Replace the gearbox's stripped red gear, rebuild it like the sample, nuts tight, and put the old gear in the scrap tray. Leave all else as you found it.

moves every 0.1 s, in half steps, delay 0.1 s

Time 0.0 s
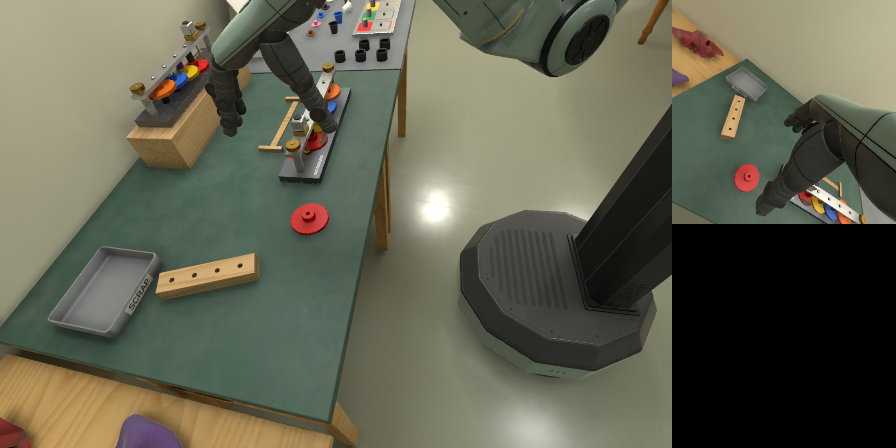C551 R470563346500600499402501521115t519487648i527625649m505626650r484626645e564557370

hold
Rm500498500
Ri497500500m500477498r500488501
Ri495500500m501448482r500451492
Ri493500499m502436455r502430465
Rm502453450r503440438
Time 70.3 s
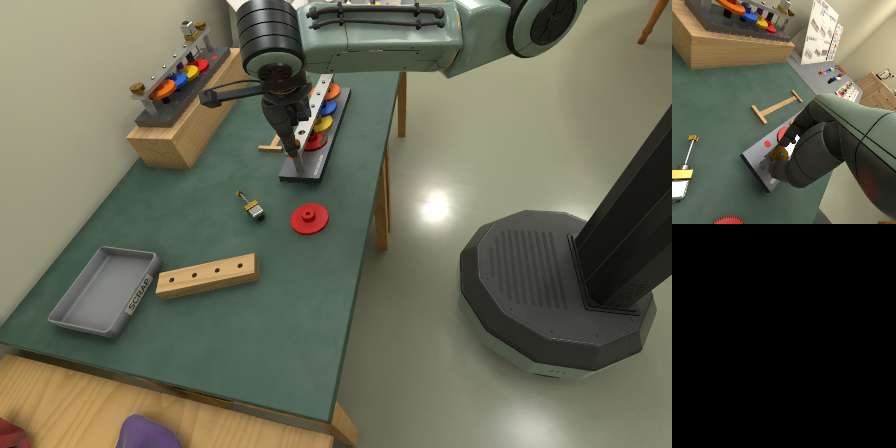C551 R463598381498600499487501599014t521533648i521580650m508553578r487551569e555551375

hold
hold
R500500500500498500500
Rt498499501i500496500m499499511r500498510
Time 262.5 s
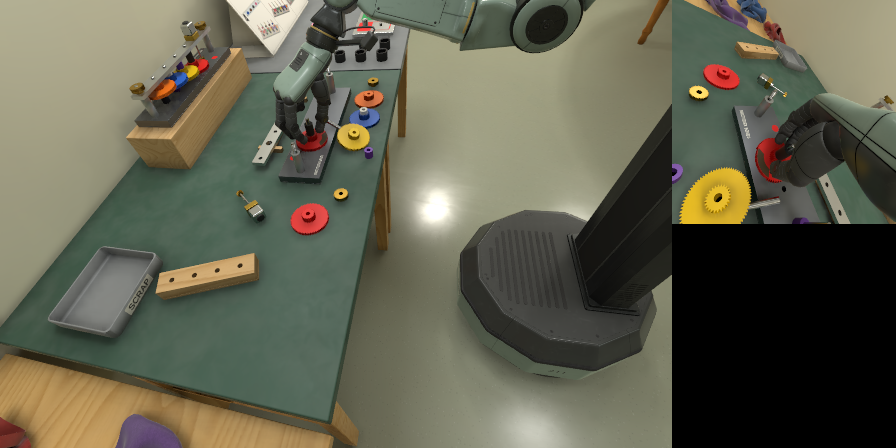C551 R468609404497600497415496448027t519534649i531579650m508579650r486549580e576567406

R500504500
R500504500
hold
Rt500504500i500497500m500496500
Rt500505500i500495500m500495500
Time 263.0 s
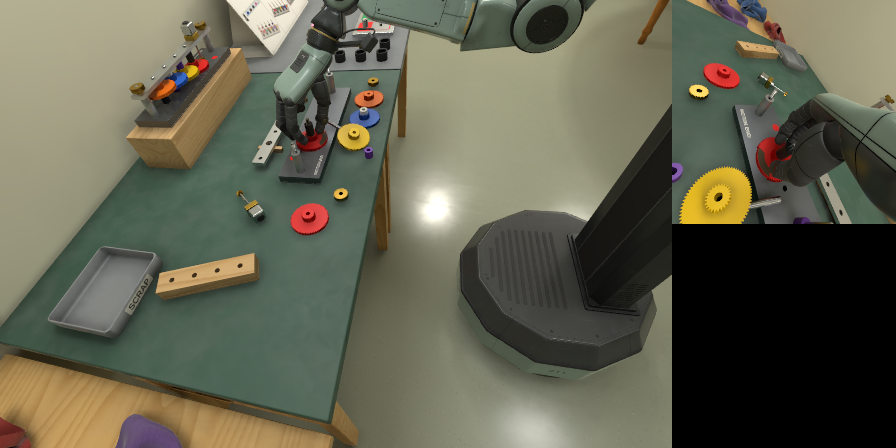C551 R468610404497600497415496448026t519534649i531579650m508579650r486549580e576567406

R500502500t500506500i500495500m500495500
Rt500501500i500495500m500495500
Ri500495500m500495500
Rt500500499i500497500m500499500
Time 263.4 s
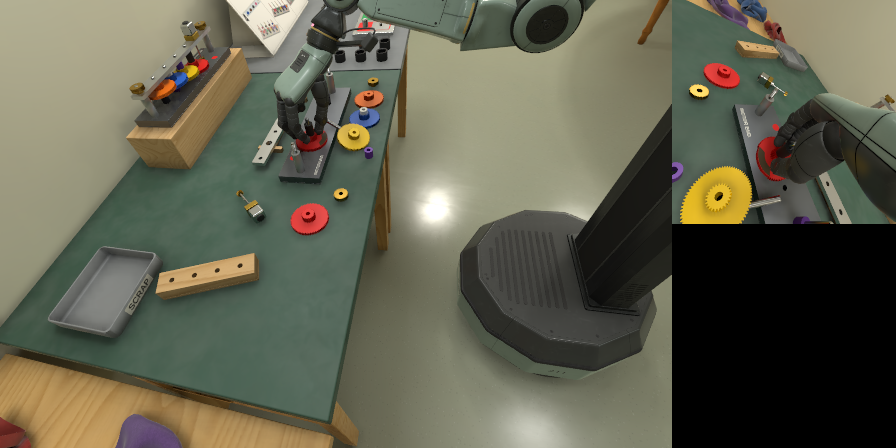C551 R468610404497600497415496448017t519537649i531573650m508573650r486549580e576567406

Rt500507498i499499499m500499499r500500499
Rt501512497i499498498m500498498r500500496
Ri499498499
Rr500500496
Rt501509498i499496499m499497499r500500497
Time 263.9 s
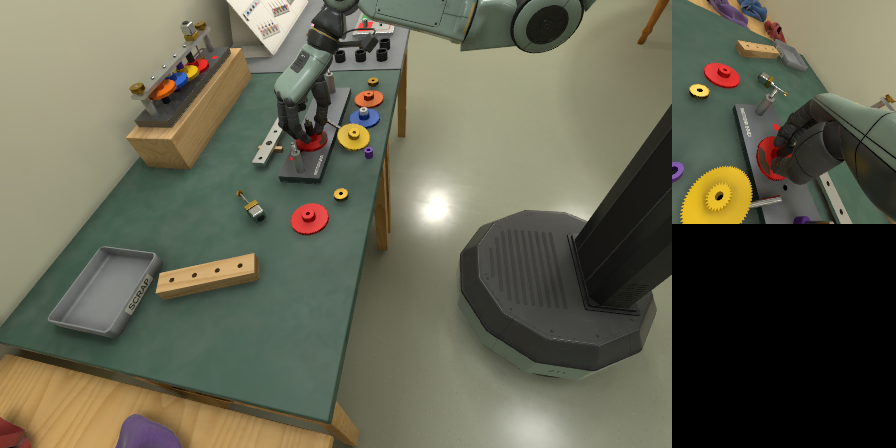C551 R468610404497600497415496448015t520539649i531573650m509573650r486549576e576567406

Rr500500497
Rr500501497
hold
Rr500501497
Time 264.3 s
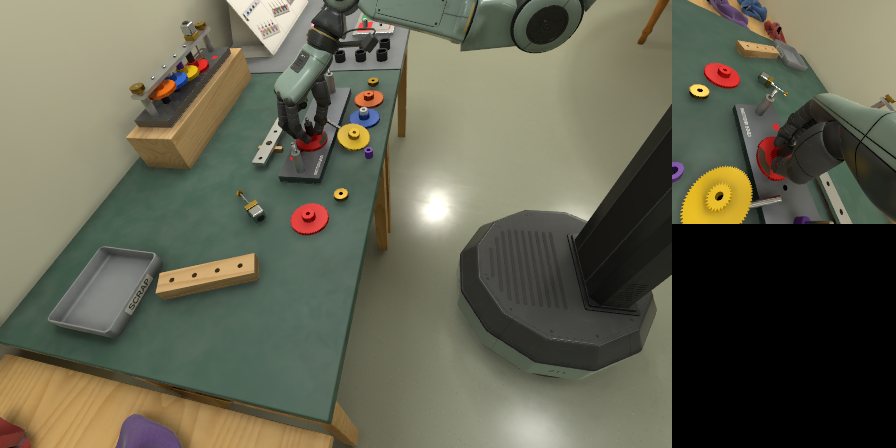C551 R468610404497600497415496448015t519538649i530573650m508572649r486549572e576567406

hold
R497498501t500509498r500501497
R497496501
R497494501
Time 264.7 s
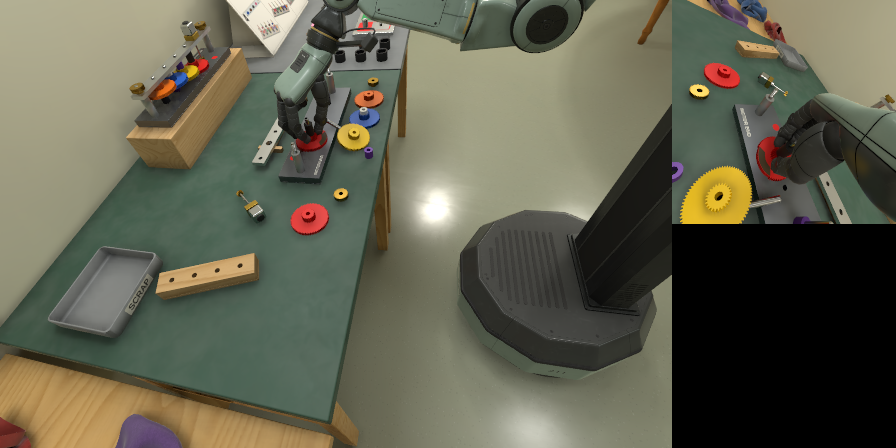C551 R468610404497600497415496447015t519538649i530573650m508572649r486550569e576567406

R497490501r500501499
R497488501
R497490501
hold
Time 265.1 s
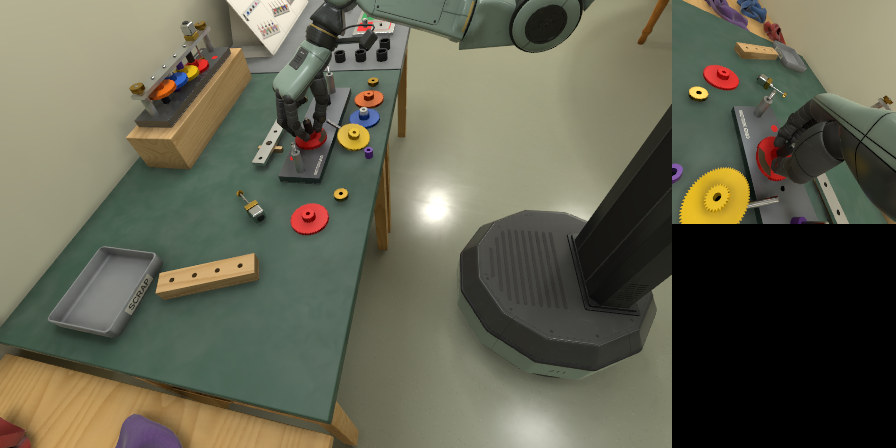C551 R468608404497600497415496447015t519538649i530573650m508572650r486551568e576567406

R500496500
hold
hold
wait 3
R500496500
